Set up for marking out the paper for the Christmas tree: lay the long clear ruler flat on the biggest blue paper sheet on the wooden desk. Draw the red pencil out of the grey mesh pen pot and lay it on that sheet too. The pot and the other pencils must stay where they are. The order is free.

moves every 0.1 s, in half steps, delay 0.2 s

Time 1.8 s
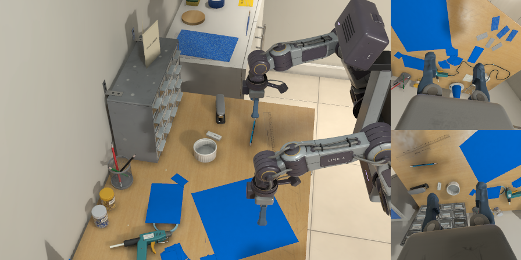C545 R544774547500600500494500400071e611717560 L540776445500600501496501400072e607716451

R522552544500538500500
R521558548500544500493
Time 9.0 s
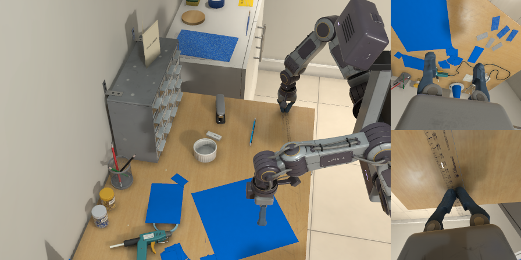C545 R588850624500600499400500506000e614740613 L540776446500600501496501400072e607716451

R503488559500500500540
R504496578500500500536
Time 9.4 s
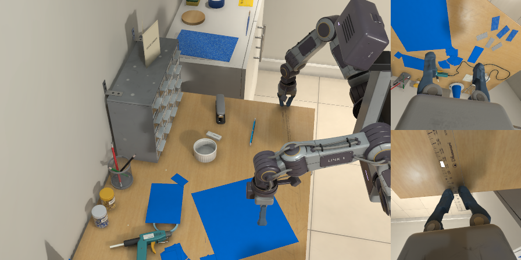C545 R589848633501600500400501506010e616741614 L540776445500600501496501400072e607716451

R502500531
R501500510
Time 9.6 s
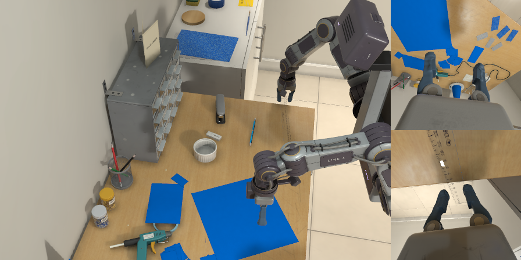C545 R590848641501600500400501506032e616743616 L540776446500600501496501400072e607716451

hold
hold
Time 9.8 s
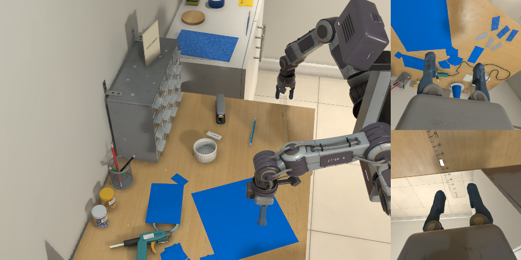C545 R590848645501600500400501506042e616744616 L540776446500600501496501400072e607716451

R500504500
R499510502
R497516505
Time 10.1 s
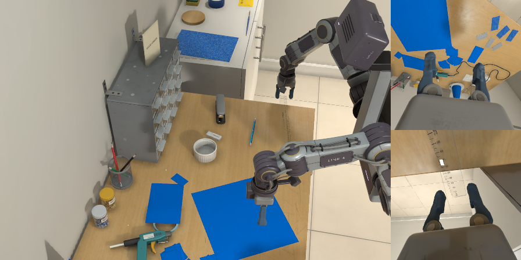C545 R590848645501600500400501506042e616744616 L540776445500600501496501400072e607716451

R497518505501500502500
R498518507
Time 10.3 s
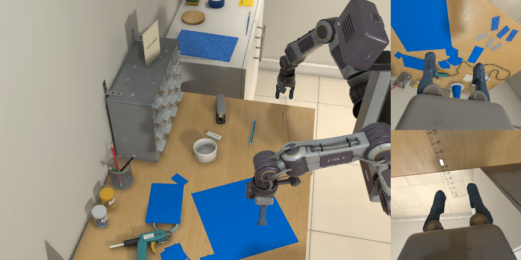C545 R590849645501600500400501506042e616744617 L540776445500600501496501400072e607716451

R499516504
hold
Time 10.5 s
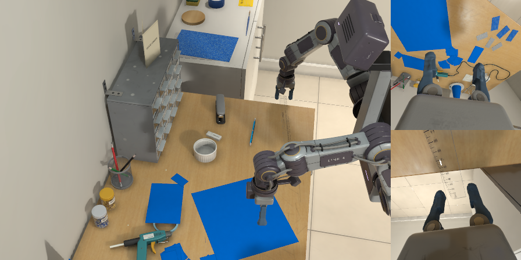C545 R589850646501600500400501506042e615746617 L540776445500600501496501400072e607716451

hold
hold
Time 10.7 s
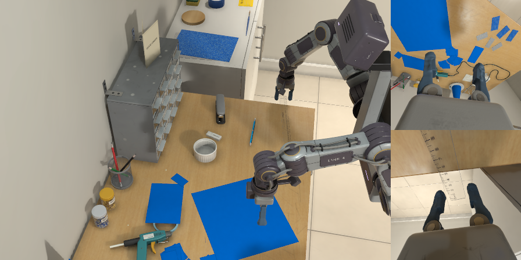C545 R589851646500600500400500506042e615747618 L540776445500600501496501400072e607716451

R498500501500500500480
hold
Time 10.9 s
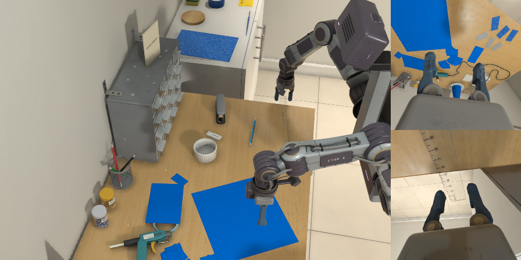C545 R589852646500600500400500506042e615747618 L540776445500600501496501400072e607716451

hold
R501500502
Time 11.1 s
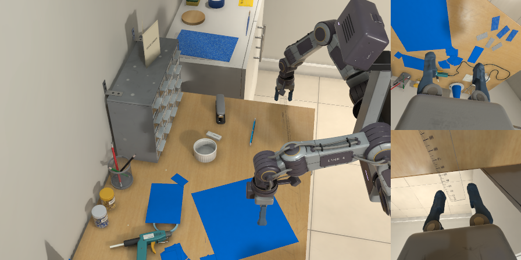C545 R589852646500600500400500506041e615747618 L540776445500600501496501400072e607716451

hold
hold
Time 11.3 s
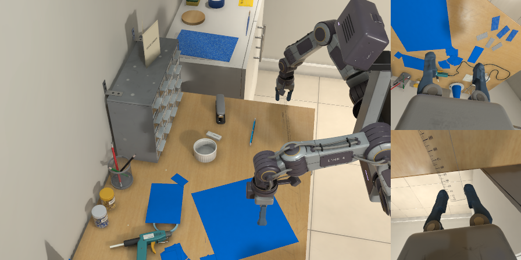C545 R589852646500600500400500506027e615747618 L540776445500600501496501400072e607716451

R500500500
R500500500502500499494
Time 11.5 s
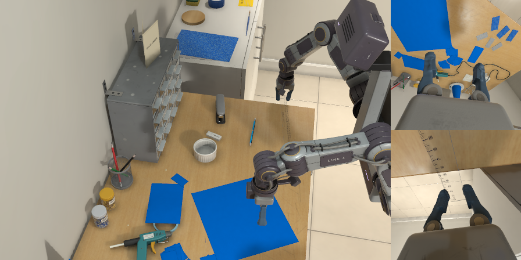C545 R589852646500600500400500506026e615748618 L540776445500600501496501400072e607716451

R500498500
R500490500
R500476500500500500500
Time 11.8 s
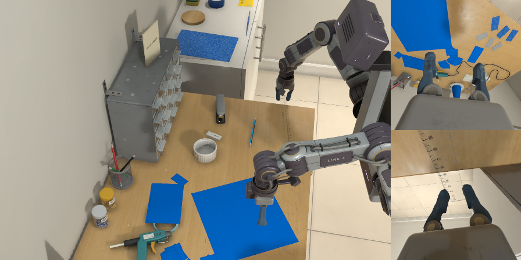C545 R589852646500600500400500506026e615748618 L540776445500600501496501400072e607716451

R499458498
R501444498
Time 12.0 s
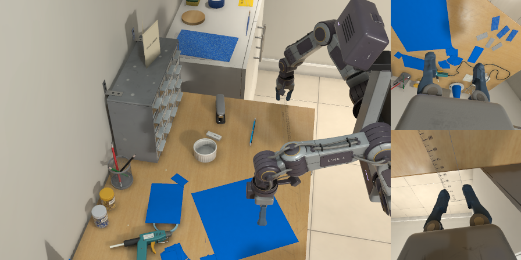C545 R589852646500600501400500506026e615747618 L540776445500600501496501400072e607716451

R502446499
R502456499
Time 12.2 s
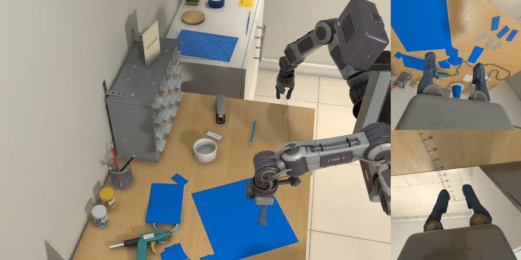C545 R589849646500600501400500506026e616745617 L540776445500600501496501400072e607716451

R500474500
R500488500
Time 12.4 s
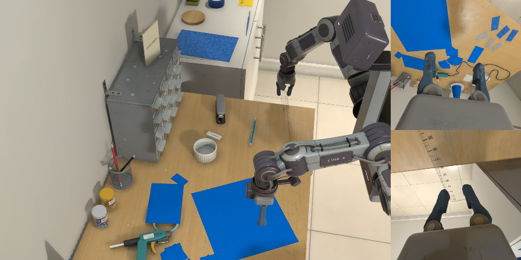C545 R589844646500600501400500506026e617741615 L540776445500600501496501400072e607716451

hold
hold
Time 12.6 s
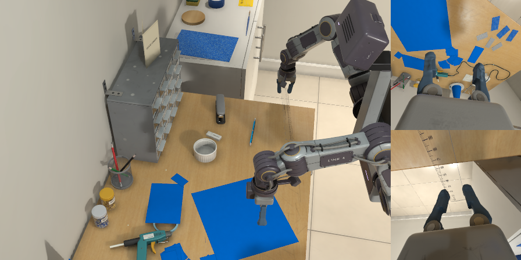C545 R589841646500600501400500506026e618739614 L540776445500600501496501400072e607716451

hold
R496500485500502500500
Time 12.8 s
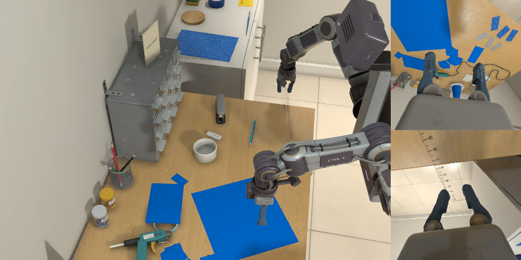C545 R589840646500600501400500506026e618739614 L540776445500600501496501400072e607716451

R488498464500504500500
R480498431500506500500
R472498402500510500500
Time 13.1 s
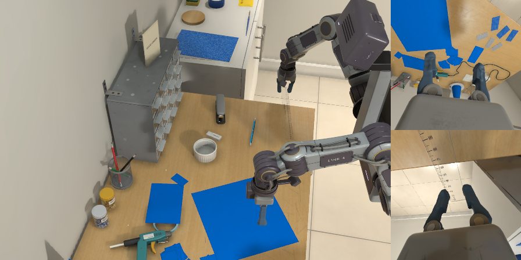C545 R589840646500600501400500506026e618739614 L540776446500600501496501400072e607716451

R467498381500512500500
R464496369498514501500
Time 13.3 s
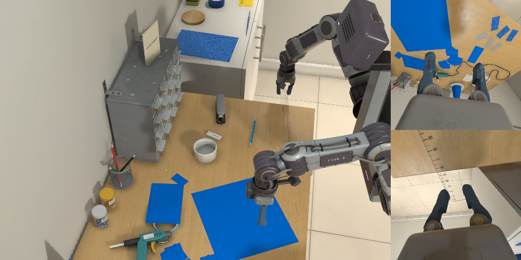C545 R588840641500600501400500508026e617737613 L540776446500600501496501400072e607716451

R465494365498514501500
R464494363499514498500
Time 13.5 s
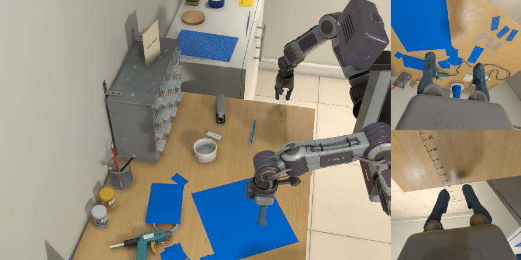C545 R585840631500600502401500512026e616735610 L540776446500600501496501400072e607716451

R464496361499514498500
R463496359499514498500
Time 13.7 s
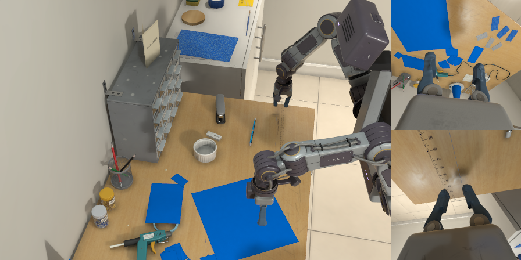C545 R582840620500600501401500516026e614733607 L540776445500600501496501400072e607716451

R462498361498514501500
R462498361498514501500
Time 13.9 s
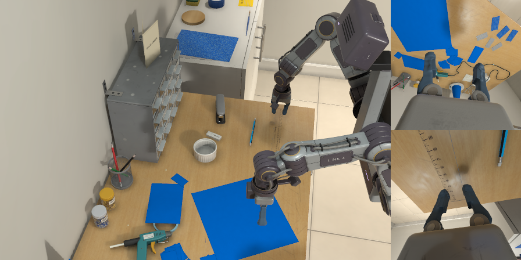C545 R579839609501600502402500520026e611732603 L540776446500600501496501400072e607716451

R461498359498514501500
R461498357498514501500
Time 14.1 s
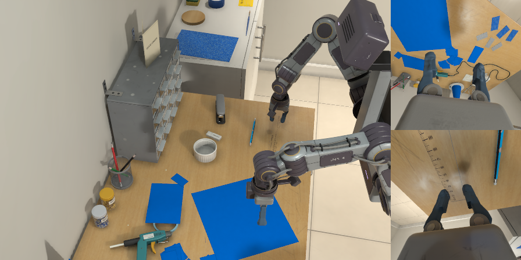C545 R575839597501600502403500524025e606731599 L540776445500600501496501400072e607716451

R461496357498514501500
R461496359500514500500
